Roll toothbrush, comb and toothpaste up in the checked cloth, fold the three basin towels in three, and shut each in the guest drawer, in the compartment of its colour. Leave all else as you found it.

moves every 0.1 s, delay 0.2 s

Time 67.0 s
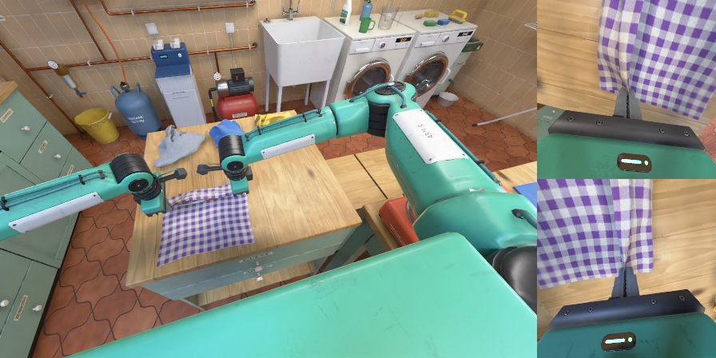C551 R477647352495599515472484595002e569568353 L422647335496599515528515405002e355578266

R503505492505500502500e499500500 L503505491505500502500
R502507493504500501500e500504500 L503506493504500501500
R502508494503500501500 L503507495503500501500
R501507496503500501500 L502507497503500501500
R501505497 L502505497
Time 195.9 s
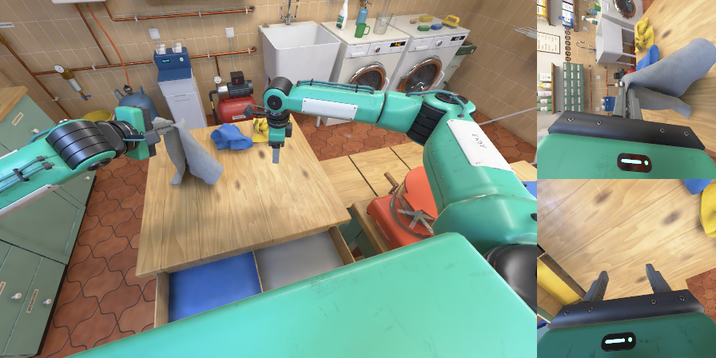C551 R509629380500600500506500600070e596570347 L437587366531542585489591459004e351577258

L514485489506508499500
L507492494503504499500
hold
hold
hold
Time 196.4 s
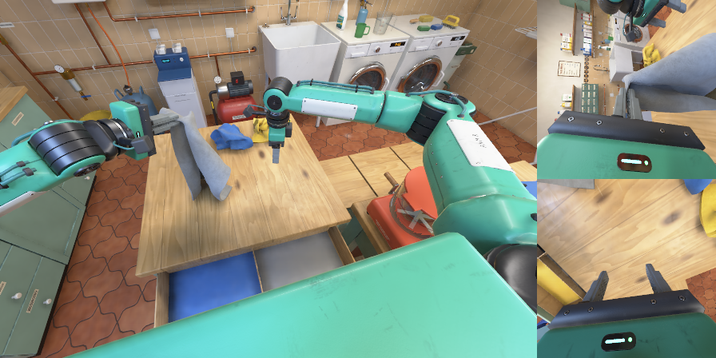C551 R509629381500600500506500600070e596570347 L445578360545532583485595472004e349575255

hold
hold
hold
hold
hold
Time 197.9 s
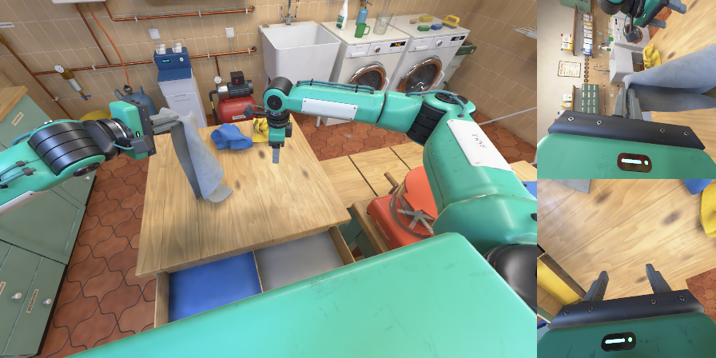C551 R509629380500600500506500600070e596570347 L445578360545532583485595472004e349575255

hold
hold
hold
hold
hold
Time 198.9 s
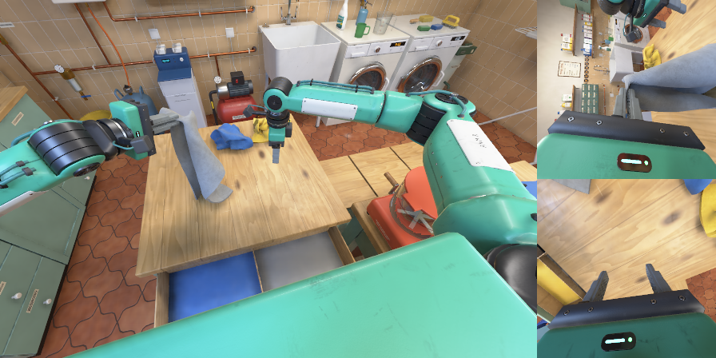C551 R509629380500600500506500600070e596570347 L445578360545532583485595472004e349575255

R500499499500500501476
R498497499500499503500
R496495498499497507500
R493493498498495511500
R491491498498494514500
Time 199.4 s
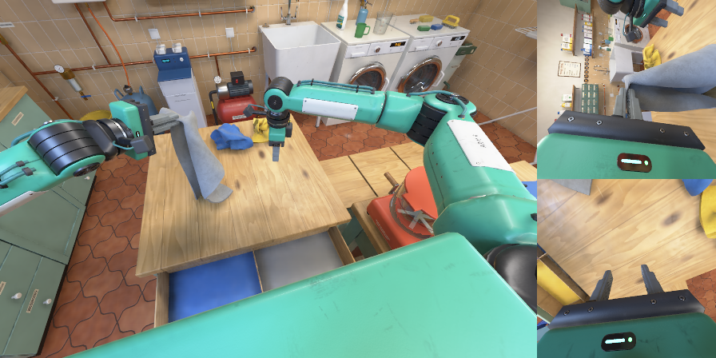C551 R508629380498600500506500600046e596571347 L445578360545532583485595472004e349575255

R489490498498493516500
R489489498498493517500 L501499499501500500500
R490489498498494517500
R490489498497494516500
R490488498497493516500
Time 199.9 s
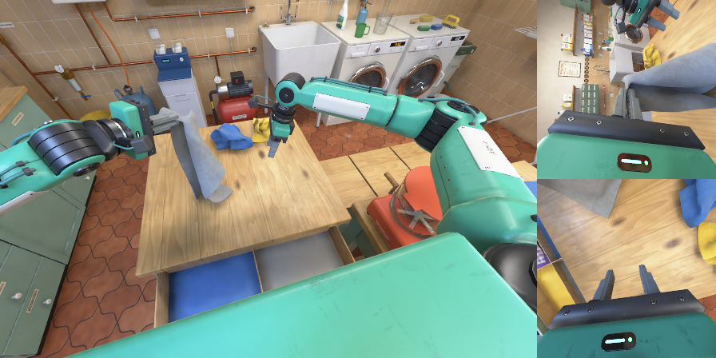C551 R503625380473596494494504600046e602574343 L445578360545531583485595472004e349576255

R489488498498493517500
R489491497498494517500
R489493497497495517500
R490494497497497517500
R490496497497498517500e504515493
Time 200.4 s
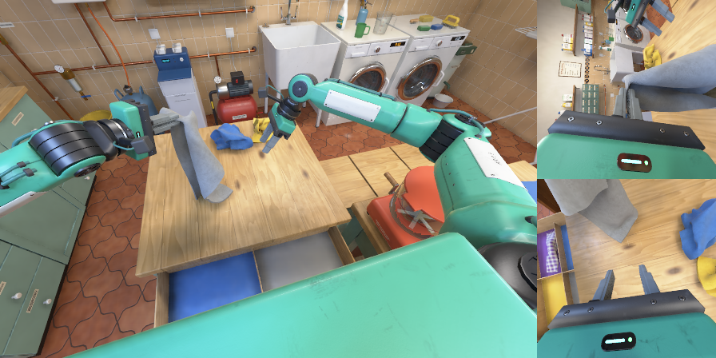C551 R497619379447583485480505598046e607580340 L445578360545531583485595472004e349576255

R490497497498498518500
R490496497498498518500
R490496498497498517500
R491496498497498517500
R493497498498499514500
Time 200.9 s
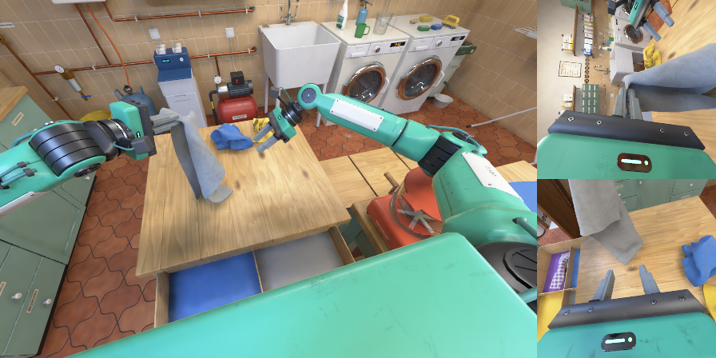C551 R491617378424561478474502597046e609590336 L445578360545531583485595472004e349576255

R495498498499500510500
R497501496
R499502495499499502500
hold
hold
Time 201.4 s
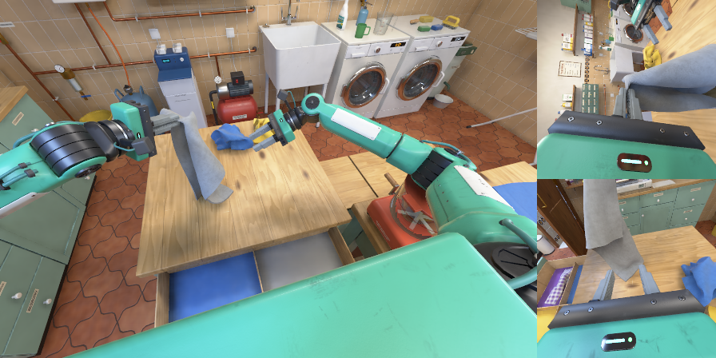C551 R488616378413543476472499596046e609598332 L445579360546531583486595472004e350576255

hold
hold
L503498500
hold
hold
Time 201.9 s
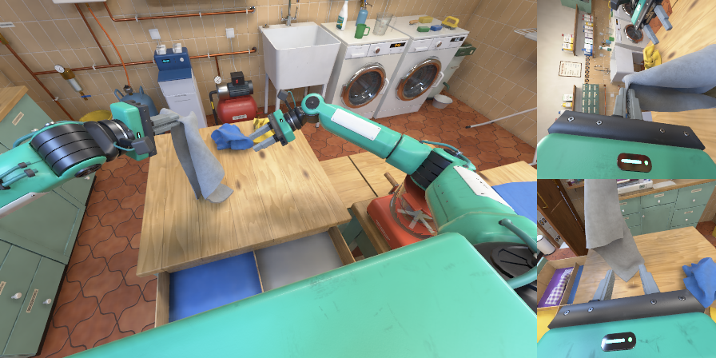C551 R488615379413543475472499596046e609598333 L445578360546531583486595473004e350576256

hold
Re499496503
Re502486506
Re504475509
Re505470509
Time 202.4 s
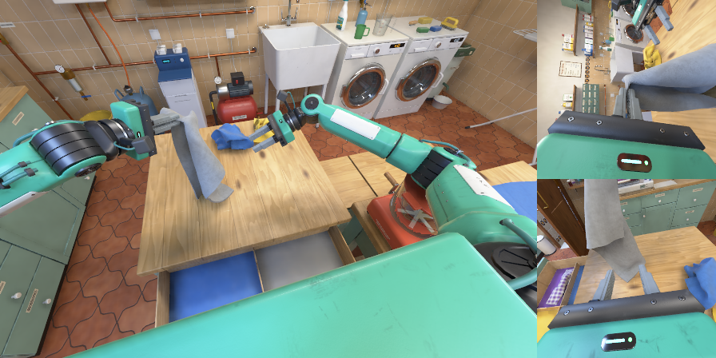C551 R488615378413543474472499596046e610597334 L445578361546531584486595473004e351576257

Re503470509
R499498497500500500500e500472509
Re499473508
Re497475508
Re496474508
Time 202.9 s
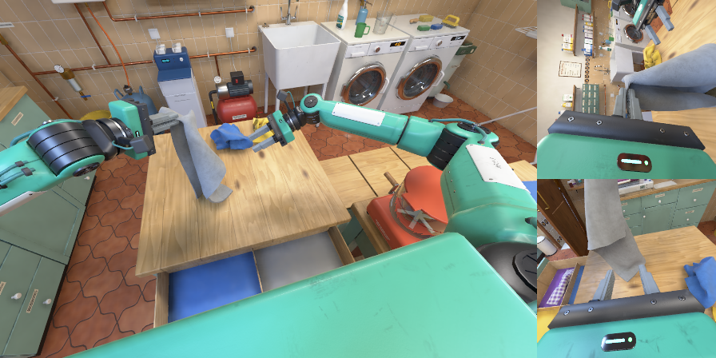C551 R488616378413542474472500596046e611582337 L445578360545531584485595473004e349576255

Re495474508
Re493475508
Re495481505
hold
hold
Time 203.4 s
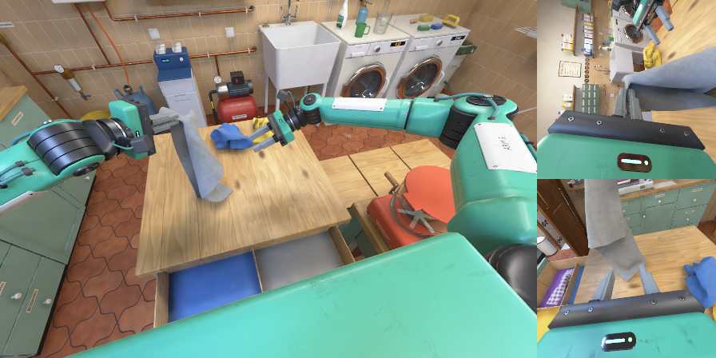C551 R488616378413542474472500596046e610568340 L445578360545531583485595472004e349576255

hold
hold
hold
hold
hold
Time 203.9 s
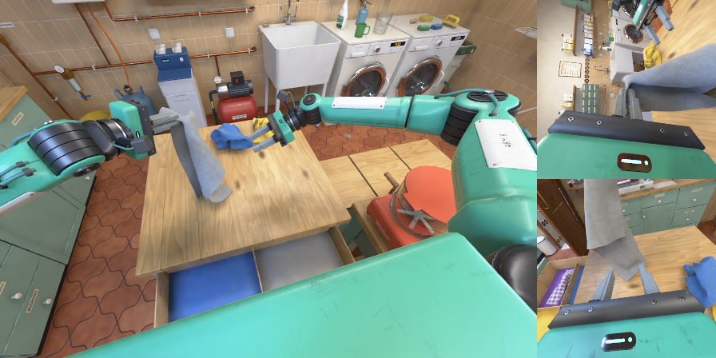C551 R488616378413542474472500596046e610566341 L445578360545531583485595472004e349576255

hold
hold
hold
hold
hold
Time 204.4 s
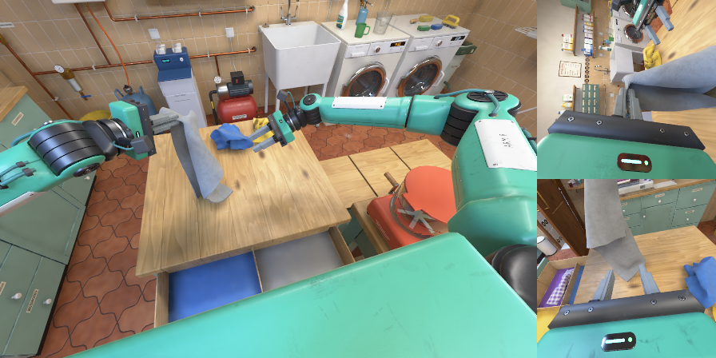C551 R488616378413542474472500596046e610566341 L445578360545531583485595472004e349576255

hold
hold
hold
R500495499e497496501 L500495499e500494501
R500488499e497489501 L500487499e500487501
R500479499e498482501 L500479499e500480501
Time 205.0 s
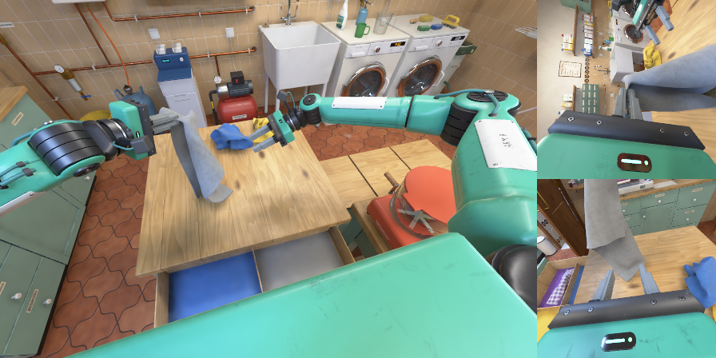C551 R488616378413542474472500596046e610566341 L445578360545531583485595472004e349576255

R500474498e498478501 L501475498e500477502
R501474498e499478501 L501474498e500478502
R501478499e498482501 L500478499e501481502
R500480499e498483501 L500479499e501481501
R500479499e497480501 L501478499e501480501
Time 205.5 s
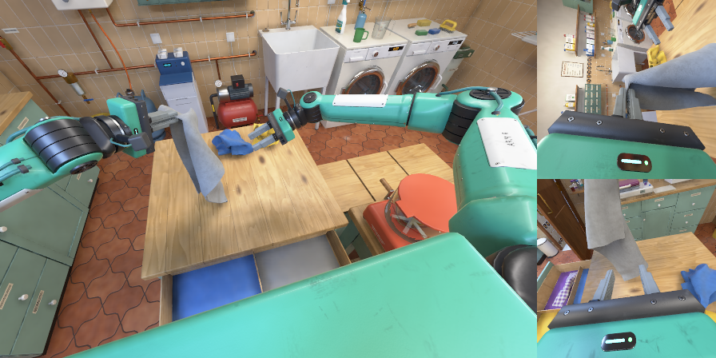C551 R488614378413542474472500596046e610565341 L445576360545531583485595472004e349575255

R500481499e497480502 L501480498e501480501
R500487499e496486502 L500488498e501486500
Le501495500
hold
hold
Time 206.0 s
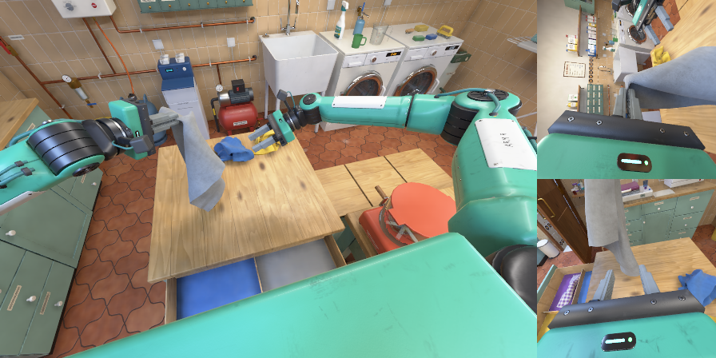C551 R488616378413542474472500596046e609566341 L445578360545531583485595472004e349575255

L501498499
hold
hold
hold
hold
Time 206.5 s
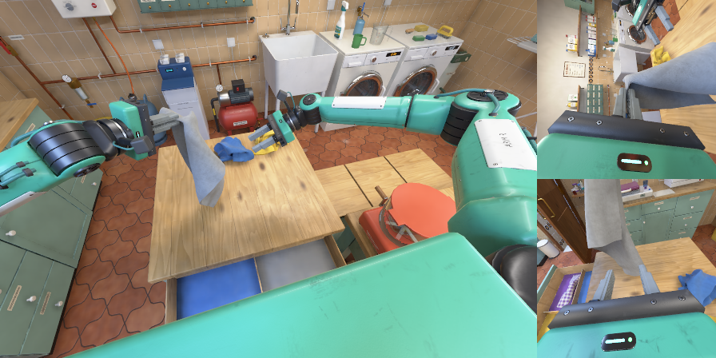C551 R488616378413542474472500596046e610566341 L445578360545531583485595472004e349575255

hold
hold
hold
L501499498500504501500
L501499498500508501500
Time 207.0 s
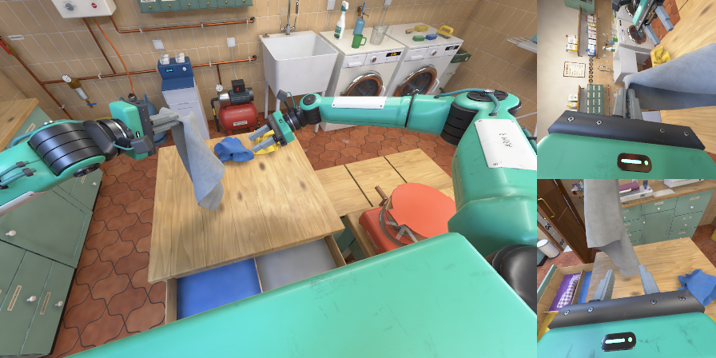C551 R488616378413542474472500596046e610566341 L445578360545531583485595472004e349575255

L501499497500511500500
L501500496500514500500
L500499495500515500500
L500498496500515501500e498479499
L500499496500515501500e501499502
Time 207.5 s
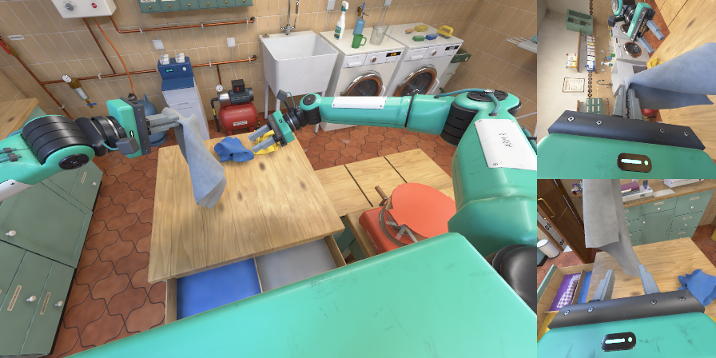C551 R488616378413542474472500596046e610566341 L445578359560532574480595475004e347568252

L501499495500516500500
L501499495501516500500
L501498494501516500500
L501499494500517500500
L501499494500517501500
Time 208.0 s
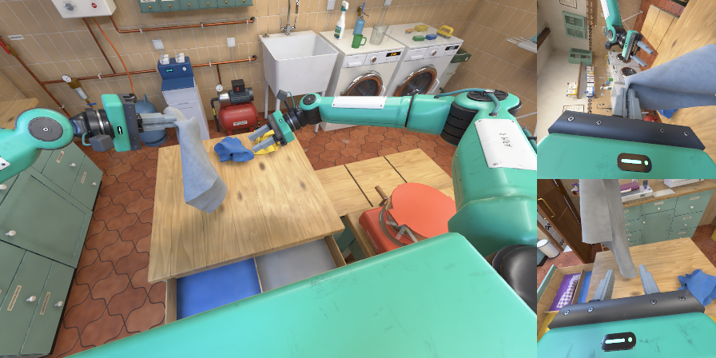C551 R488616378413542474472500596046e610565341 L445578357577533554473595482004e347568252

L500499494501516501500e508511514
L500499494501516500500e508508515
L499499495500516500500
L499499495500516500500
L499499494500516501500e514515521
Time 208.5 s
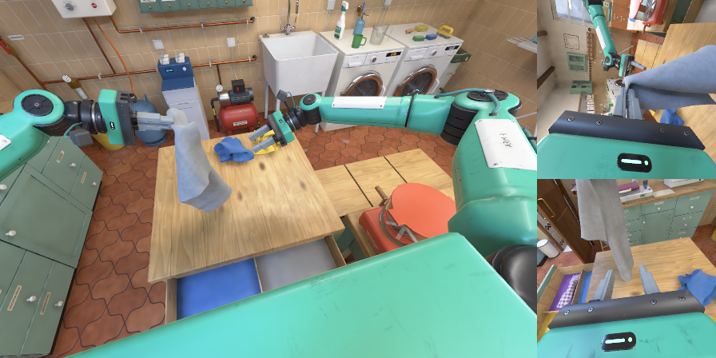C551 R488616378413542474472500596046e610565341 L445578355590533528468594491004e351576257

L499499494500516501500e517520522
L499499494500516501500e518517523
L498499495500516500500e519514524
L498500494500516500500e520513525
L498500494500516501500e521512524
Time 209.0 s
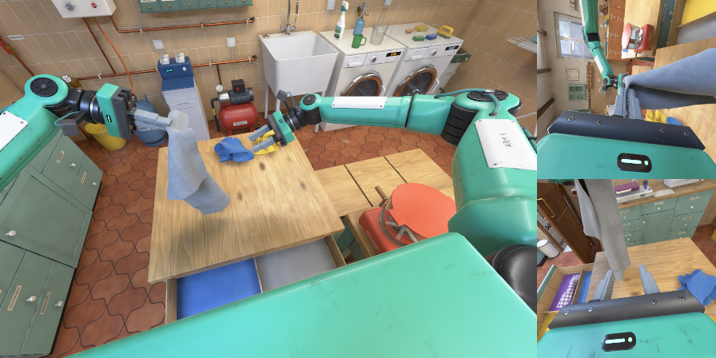C551 R488616378413542474472500596046e610566341 L444578352594534501466594501004e357584267

L498499495500513501500e518508521
L499499496500510501500e514505516
L500499497500506500500e510503511
hold
L500499498
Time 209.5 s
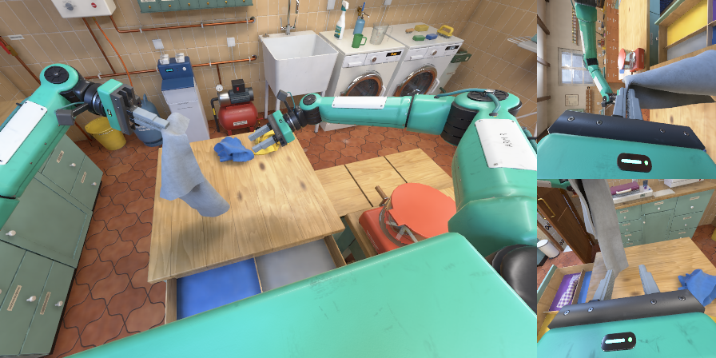C551 R488616377413542474472500596046e610565340 L442578350591535478466594508004e366589277

hold
hold
hold
hold
L499499498
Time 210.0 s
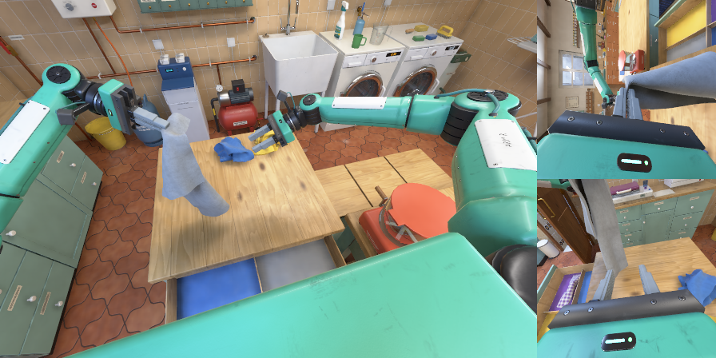C551 R488616378413542474472500596046e610566341 L442579350591534478467594508004e367589278

hold
hold
hold
hold
hold
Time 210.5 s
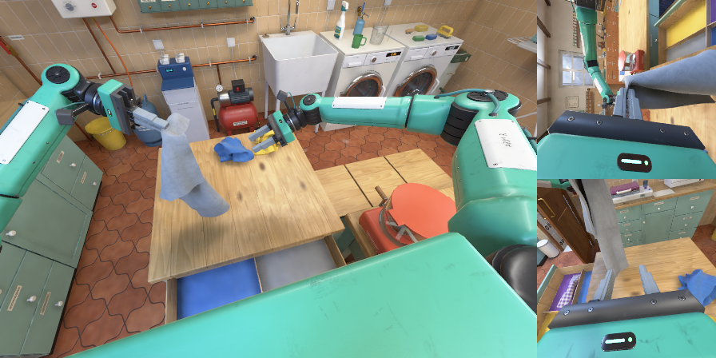C551 R488616378413542474472500596046e610566341 L442579350591534478467594508004e367589278

hold
hold
hold
hold
hold
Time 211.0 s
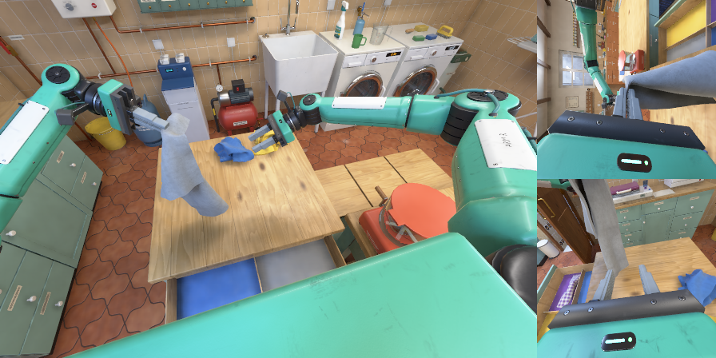C551 R488616378413542474472500596046e610566341 L442579350591534478467594508004e367589277

hold
hold
hold
hold
hold
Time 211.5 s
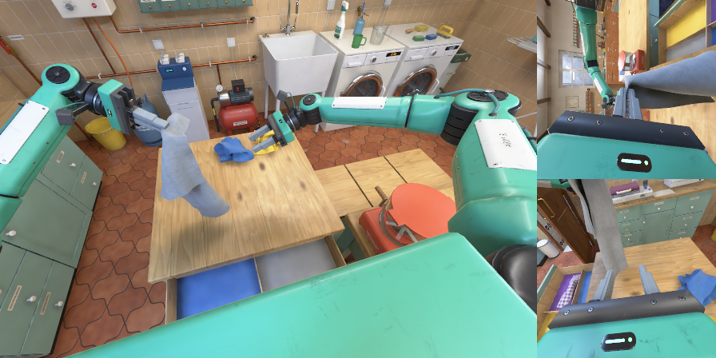C551 R488616378413542474472500596046e610566341 L442579350591534478467594508004e367589277

hold
hold
hold
hold
hold
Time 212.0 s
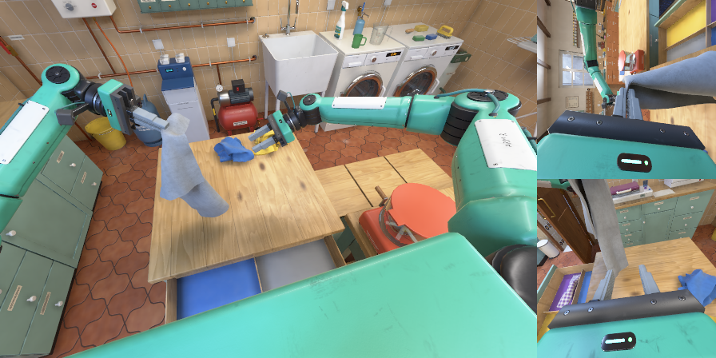C551 R488616378413542474472500596046e610566341 L442579350591534478467594508004e367589278

hold
hold
hold
hold
hold
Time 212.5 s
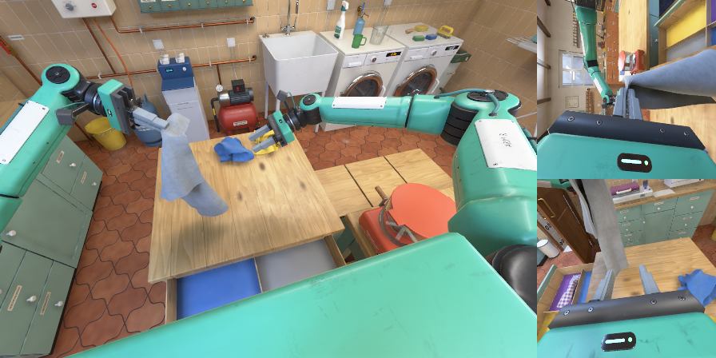C551 R488616378413542474472500596046e610566341 L442579350591534478467594508004e367589277

hold
hold
hold
hold
hold
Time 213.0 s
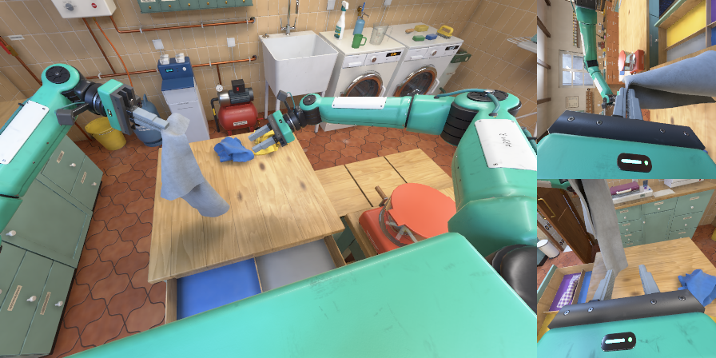C551 R488616378413542474472500596046e610566341 L442579350591534478467594508004e367589277

hold
R498497498503500501496
R496493497507499503500e502508498
R494490495511498506500e504515496
R493488495515498507500e505517495
R492486494516498508500e502519496
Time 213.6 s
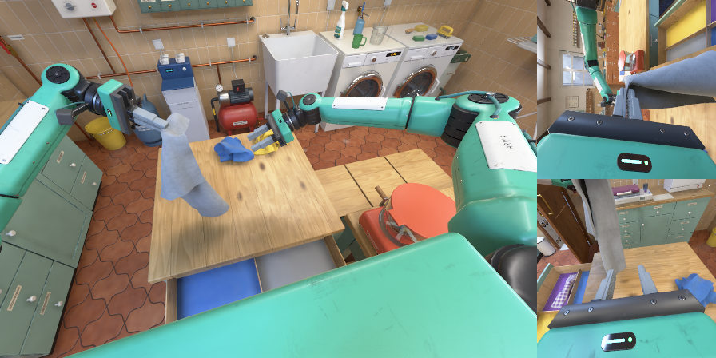C551 R486614377412541476471493595042e610567340 L442578350591534478467594508004e367589278

R491486495516497508500e502521495
R491486494516497508500e499523496
R491486494515498508500e499521496 L500500499
R491486494515498508500e498520496
R491485494516497509500
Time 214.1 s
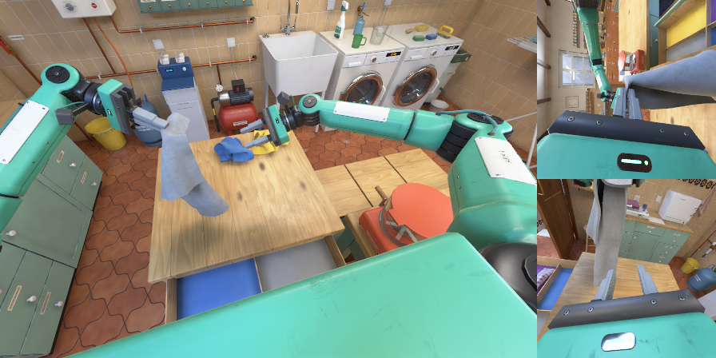C551 R482607375408534483470461587042e613576337 L442578350591534478467594508004e367589278

R491486494516497509500
R492486494516498508500
R491485493516498508500
R491485493515497508500
R492486493515497508500e494512500
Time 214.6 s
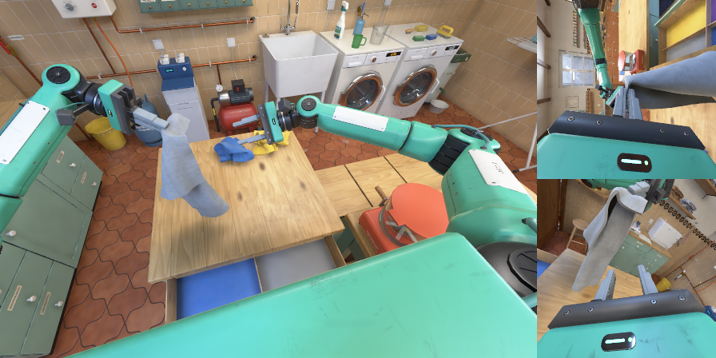C551 R477600372404524487474433570042e613585335 L442579350591534478467594508004e367590278

R492485493516498508500e494511500
R491485493516498508500e492512500
R491485493516497508500
R492486493516497508500
R492486493515498509500
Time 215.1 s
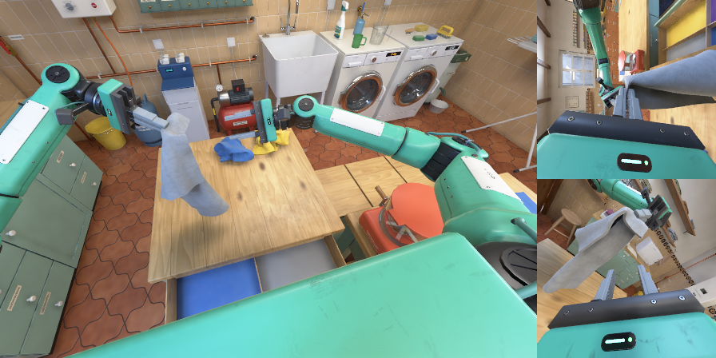C551 R472592369402513488483413546042e610591334 L442578350591534478467594508004e367589278

R492485493515498509500
R492485492516497508500e484523497
R492486493516497508500e483523497
R492487493515498508500e482523497
R493488494512498506500e483520497
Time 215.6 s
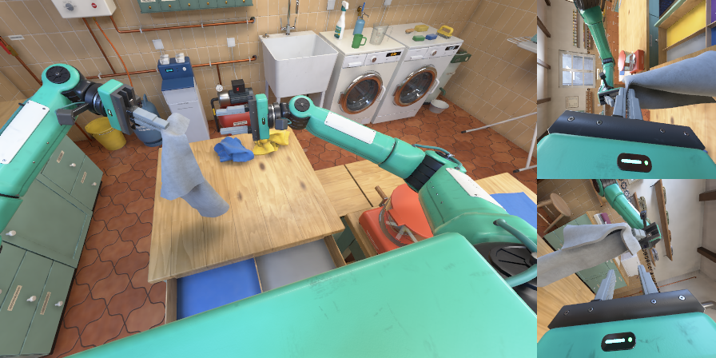C551 R468585366401502485495402517042e605600333 L442579350591534478467594508004e367589278

R496491495509499504500e486515497
R498495497505499503500e491509498
Re495504500
hold
hold
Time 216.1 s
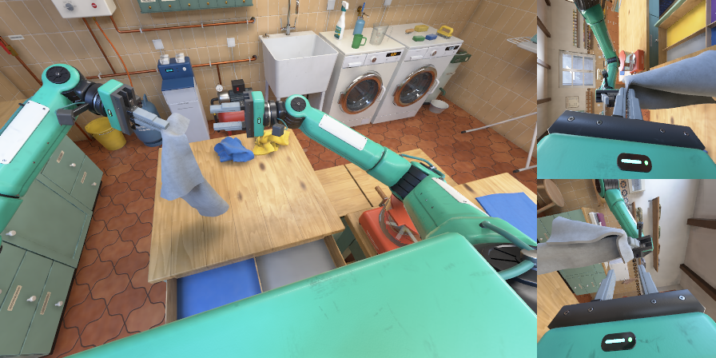C551 R465581364402496482504400500042e598609331 L442579350591534478467594508004e367589278

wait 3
R497499498
R493499497
R488499496
R485499495
R483499494
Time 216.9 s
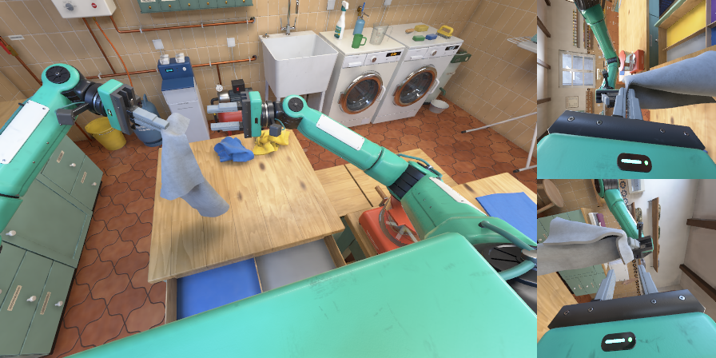C551 R463581363402496482504400500042e597609332 L442579350591534478467594508004e367589278

R483499495
R484499495
R485499495e488497506
R487498495
R489496496
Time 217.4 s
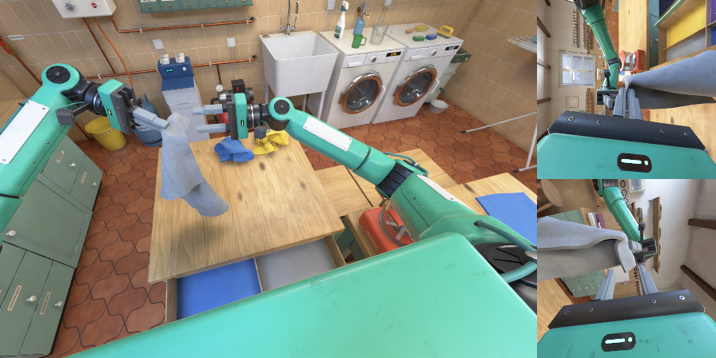C551 R454581361402496482504400501042e590610334 L442579350591534478467594508004e367589278

R491496496
R492496497
R494497498
R496498498
hold
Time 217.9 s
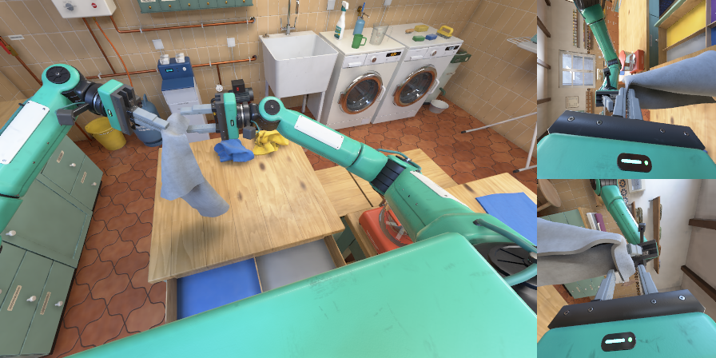C551 R448580360402496482504400501042e586608337 L442579350591534478467594508004e367590278

R500499499
hold
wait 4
R502499498
hold
hold
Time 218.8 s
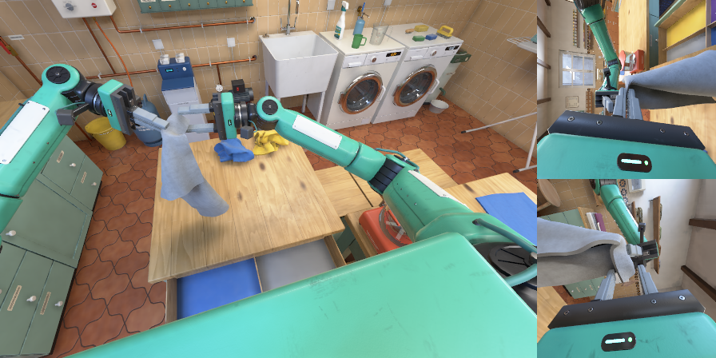C551 R447580360402496482504400500042e585608337 L442579350591534478467594508004e367589278

hold
R499499498500500500460
R497499498500500500460
R498499498500500500460
hold
hold
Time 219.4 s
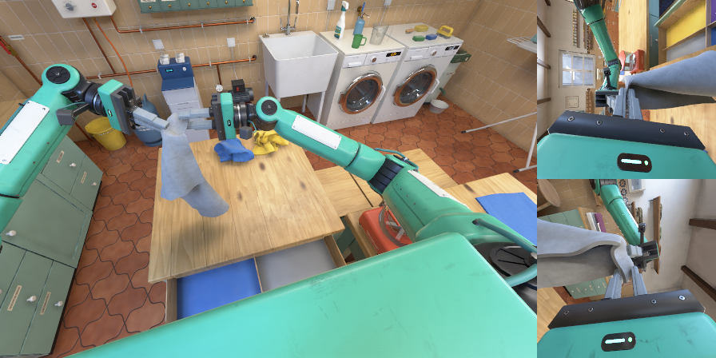C551 R447580359402496482504400501008e584608337 L442579350591534478467594508004e367589278

hold
hold
R500499499
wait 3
L501499499500500500532
hold
hold
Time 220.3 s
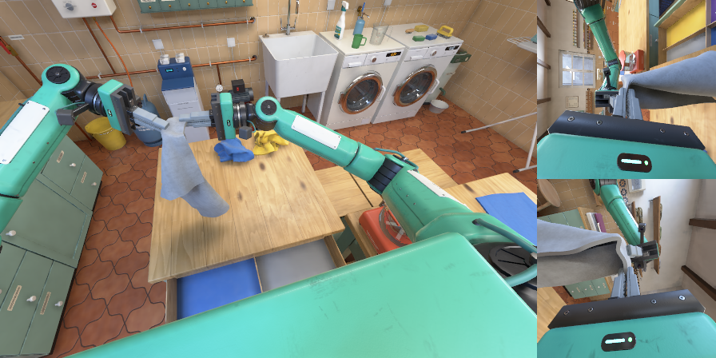C551 R447579359402496482504400501003e584608337 L442579350591534478467594508004e367589278

hold
hold
hold
hold
hold
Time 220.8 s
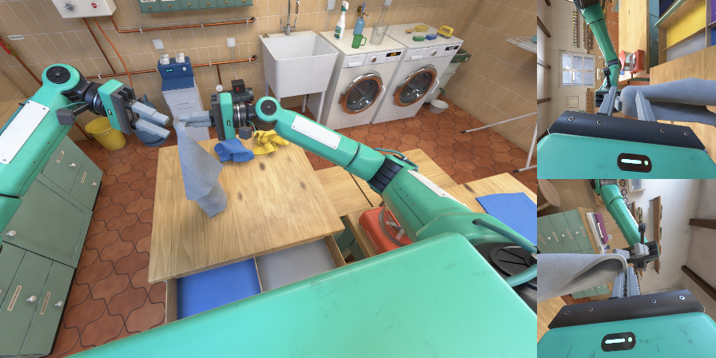C551 R446580359402496482504400501003e584608337 L442579350591534478467594508036e367589278

hold
hold
hold
hold
hold
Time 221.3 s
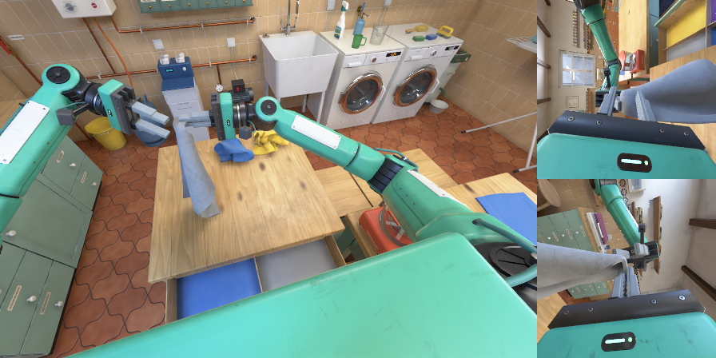C551 R446580359402496482504400501003e584608337 L442579350591534478467594508036e367589278

L497497500
L492495501
L486493502
L481492503
L478494503501499501500
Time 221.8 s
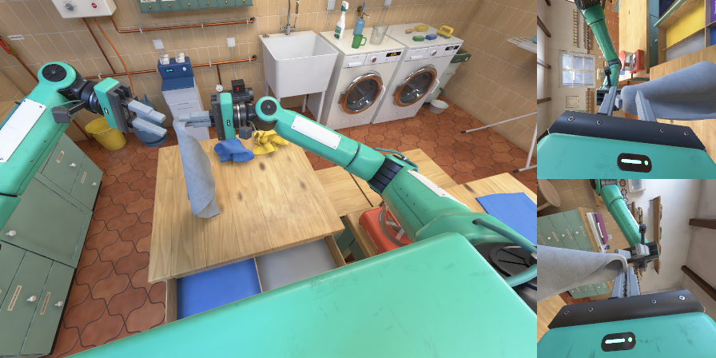C551 R446580359402496482504400501003e584608337 L440578351591534478467594508036e367589278

L478498500501496501500
L477504495500491502500e486499482
L476509491500488503500e480500471
L474512489500486503500e479502465
L474514488500484503500e480504462
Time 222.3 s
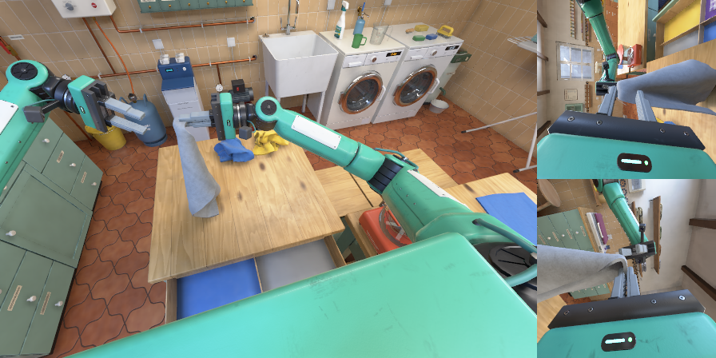C551 R446580359402496482504400501003e584608337 L427577351592536486464593505036e363587273

L474514489500484503500e481501461
L475514489500485503500
L480511491500488503500
L486508493500491502500
L493503496500495501500
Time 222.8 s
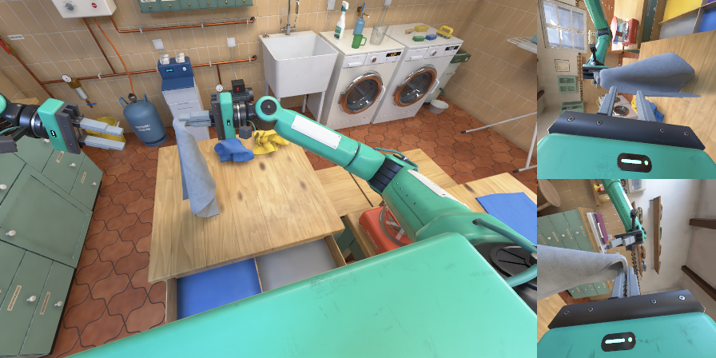C551 R447579360402496482504400501003e584608337 L413585346590542512459591494036e352587252

hold
L502499500
hold
hold
hold
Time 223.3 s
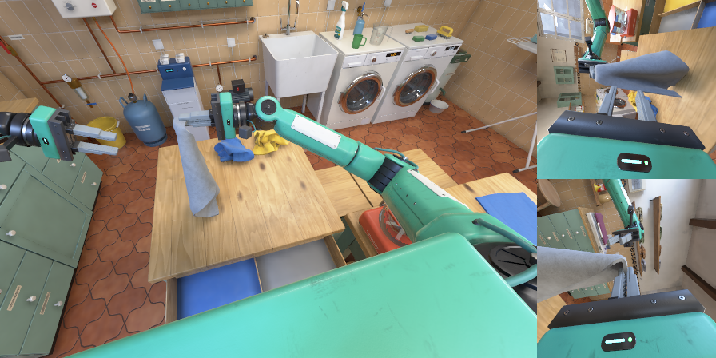C551 R446579360402496482504400501003e584608337 L410587345589543518458590492036e349587246

L502498498
hold
L502498499
hold
hold
